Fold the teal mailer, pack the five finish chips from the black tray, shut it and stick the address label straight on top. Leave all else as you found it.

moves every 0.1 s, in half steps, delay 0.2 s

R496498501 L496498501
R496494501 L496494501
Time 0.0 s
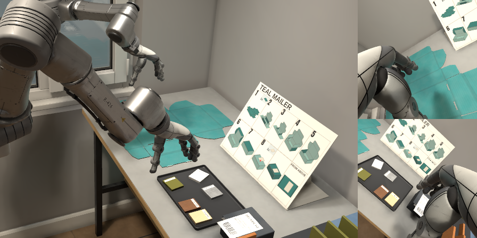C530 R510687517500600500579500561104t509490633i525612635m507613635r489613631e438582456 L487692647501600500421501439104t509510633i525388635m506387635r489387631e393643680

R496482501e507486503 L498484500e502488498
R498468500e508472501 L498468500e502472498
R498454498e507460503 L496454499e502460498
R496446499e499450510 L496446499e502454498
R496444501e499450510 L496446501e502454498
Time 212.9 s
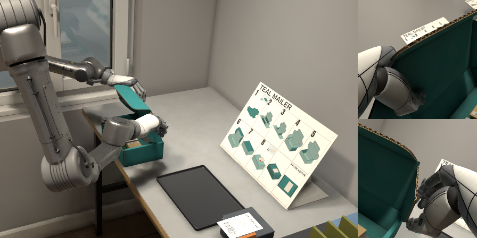C530 R493730614526581552565445552030t514526635i525572635m507572635r489573631e441685493 L476728665553581475416554500010t517459631i524432635m506434634r489435631e344678676

Rt501504499 Li501494501m500495501
R499502504t501505499 L487544496i500496500m500498500
Ri500497499 Li500500499
R499500504t500501500i500499499m500502500r500501500 L489544495497500490500i500502499m500501500
R505492495500502502500t500497500i500501499m500504500r500503500 L489536508494498489500t500503500i500499500m500497500r500497500
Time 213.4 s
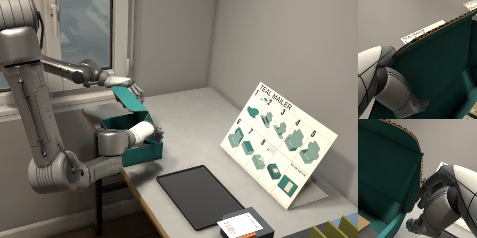C530 R492733613528579554564443551028t515529634i525574636m507572635r489573631e438686494 L475729665551582476415553500026t515470634i525427636m506428635r489428631e344678676

R516482482505504503500t500499500i501499499m500502500r500501500 L487526524490494487500t500501500i499500500m500499500r500499500
R522476471507508503500t499496500i500504500m500504500r500504500 L489514536488492486500t499504500i500496500m500496500r500496500
R524474468508508503500t499496500i500505501m500504500r500505500 L495504539488492486500t499506500i500494500m500495500r500494500
R519482477506506501500 L498502527t499505500m500495500
L502494512495498491500
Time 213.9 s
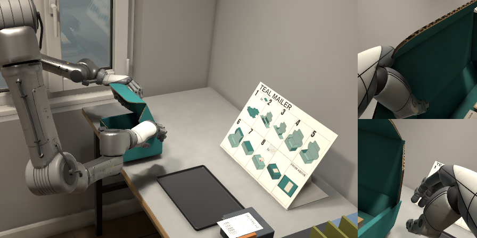C530 R496729607528578556568442546037t514524634i525577635m507578635r489578632e438685489 L474729673556579474418556493036t514475634i525423635m506423635r489422631e341676679

hold
R495496497
L496498499
hold
R498498498498500502500t500499500i500501500m500501500e506498499 Lt500501500
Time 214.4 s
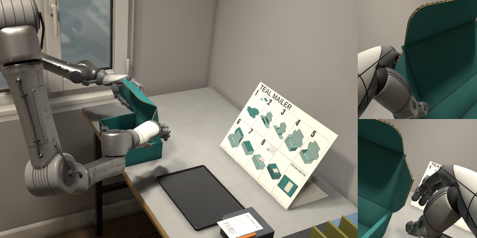C530 R497728606529577557568442545039t514523634i525578636m507579635r489580632e437684488 L474728674558577473419558491039t514477634i525421635m506421635r489420631e342675681

R487494492491502509500t500497500i500503500m500503500r500502500e503496492 L496496501t499504500i500496500m500496500r500496500
R474494486484502518500 L490490503t499505500i500495500m500495500r500495500
R463496483479502525500 L487488506
R461500481477504525500 L487488506t500500499i500501500m500501500r500501500
R458504486482518533500t500499500i500501500m500501500r500501500 L485484510t500502500i500499500m500498500r500498500
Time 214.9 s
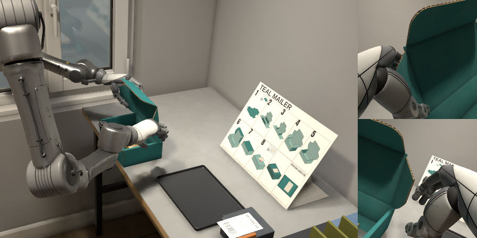C530 R492727604520585549574454549045t514521634i525581636m507581635r489581632e442681484 L472727675558577473419558491048t513481634i525417635m506417635r489416631e340674682

R456504490491536538500t500499500 L477476520t500501500i499500500m500499500r499500500
R462504499501552536500r500501500e445534540 L465468537t499505500i500495500m500495500r500496500
R471504508510560529500e421544556 L457466555t500501500i500499500m500499500r500499500
R480506513516562524500e407546568 L473474568t499504500i500496500m500497500r500496500
R486508514517564522500i500499500m500499500e402540575 L495488576m500497500
